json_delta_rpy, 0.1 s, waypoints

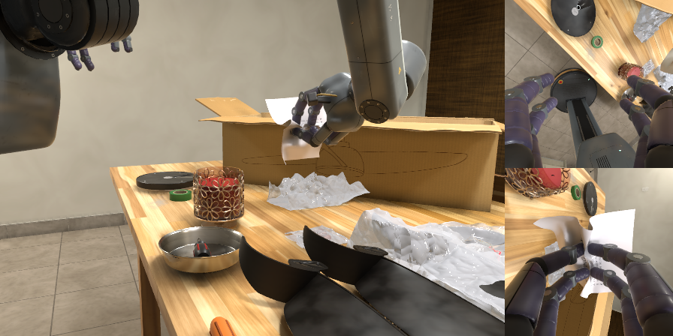R 506 -417 221, 56 72 -41, 28 30 91, 0, tips 22 -11 174, 22 7 172, -22 10 174, -22 -8 173. L 493 127 389, 0 -31 -95, 0 -95 31, 115, tips 22 69 177, 22 -65 178, -22 -65 178, -22 64 178. Camera -379 -660 296, 91 38 -18, 39 -92 0

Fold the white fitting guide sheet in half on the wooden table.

{"right": {"position": {"x": -20.7, "y": 121.5, "z": 67.3}, "rotation": {"roll": 7.9, "pitch": -4.7, "yaw": 14.0}, "thumb": {"thumb_x": -0.2, "thumb_y": 15.2, "thumb_z": -7.4}, "index": {"index_x": 0.0, "index_y": -21.1, "index_z": -11.1}, "middle": {"middle_x": 0.0, "middle_y": -23.1, "middle_z": -12.0}, "ring": {"ring_x": 0.0, "ring_y": 21.6, "ring_z": -10.7}}, "left": {"position": {"x": -13.0, "y": -70.6, "z": 27.5}, "rotation": {"roll": -6.5, "pitch": 0.0, "yaw": -0.3}, "grip": 0.85, "thumb": {"thumb_x": 0.0, "thumb_y": 5.1, "thumb_z": -1.7}, "index": {"index_x": 0.0, "index_y": -10.2, "index_z": -1.9}, "middle": {"middle_x": 0.0, "middle_y": -10.2, "middle_z": -1.9}, "ring": {"ring_x": 0.0, "ring_y": 10.3, "ring_z": -1.9}}}
